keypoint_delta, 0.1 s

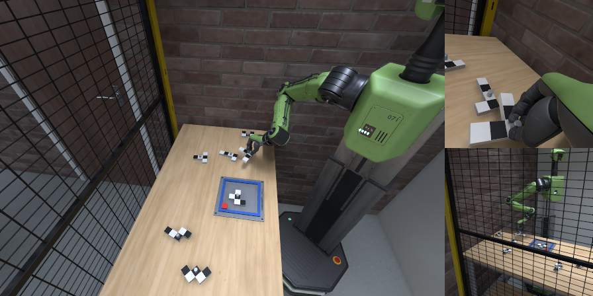R 148 721 760, -20 98 0, -38 -8 92, 5, tips 15 37 125, 24 56 126, 7 57 125, -10 41 60. Base. Camera 803, 0 67 74, 100 0 0

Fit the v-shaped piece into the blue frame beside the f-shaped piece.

R500500500498499504502500495t501507498i499497499m500498500r500500500 B500500510
